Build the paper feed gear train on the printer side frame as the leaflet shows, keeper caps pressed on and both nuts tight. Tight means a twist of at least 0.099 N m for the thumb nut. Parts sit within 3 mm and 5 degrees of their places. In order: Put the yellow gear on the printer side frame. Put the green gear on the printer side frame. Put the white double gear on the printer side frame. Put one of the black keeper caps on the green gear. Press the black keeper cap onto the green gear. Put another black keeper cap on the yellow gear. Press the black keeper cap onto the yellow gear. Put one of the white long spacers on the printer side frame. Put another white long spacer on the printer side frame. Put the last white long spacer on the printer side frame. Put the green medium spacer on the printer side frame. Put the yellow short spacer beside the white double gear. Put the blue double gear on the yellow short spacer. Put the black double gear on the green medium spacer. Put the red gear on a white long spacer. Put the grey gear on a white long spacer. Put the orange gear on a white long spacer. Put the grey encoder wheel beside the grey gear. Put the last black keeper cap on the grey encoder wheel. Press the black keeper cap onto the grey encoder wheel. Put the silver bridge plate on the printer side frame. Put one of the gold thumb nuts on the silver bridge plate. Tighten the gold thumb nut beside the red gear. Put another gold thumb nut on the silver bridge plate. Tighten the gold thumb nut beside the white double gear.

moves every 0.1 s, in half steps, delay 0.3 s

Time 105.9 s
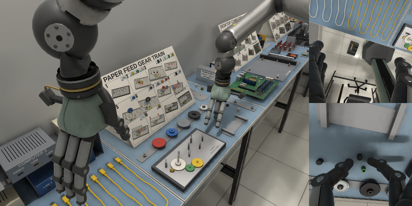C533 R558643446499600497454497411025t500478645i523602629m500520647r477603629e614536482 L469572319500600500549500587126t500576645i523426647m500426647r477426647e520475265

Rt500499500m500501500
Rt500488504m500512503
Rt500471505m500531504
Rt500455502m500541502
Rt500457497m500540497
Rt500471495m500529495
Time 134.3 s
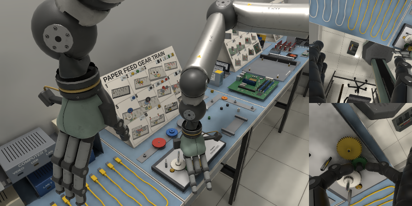C533 R519645374501600495524495403021t500479629i523593638m500517631r477591639e549538435 L469573319500600500549500587126t500576645i523426647m500426647r477426647e520475265

R502496500i500504497
R502492500i500504497r500504497
R504484502i500504497
R504476502i500504496r500504496
R502470502i500504496r500503497
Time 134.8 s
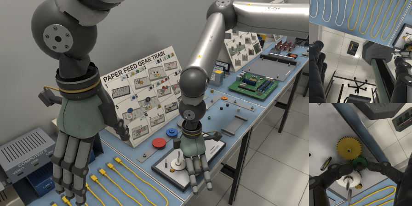C533 R519645374501600495524495403022t500479629i523596635m500519631r477598634e549538435 L469573319500600500549500587126t500576645i523426647m500426647r477426647e520475265

R504466502
R506460508
R511458517
R520466533
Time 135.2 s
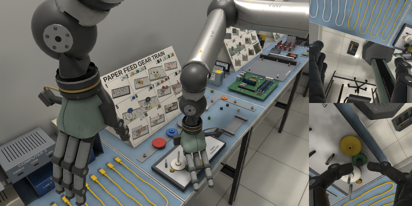C533 R519640374501600495524495403022t500479629i523600632m500519631r477601630e550535436 L469573319500600500549500587126t500576645i523426647m500426647r477426647e520475265

R527478550
R532486560500504500500
R534492564500506500500e539488552
R538496568500508498500
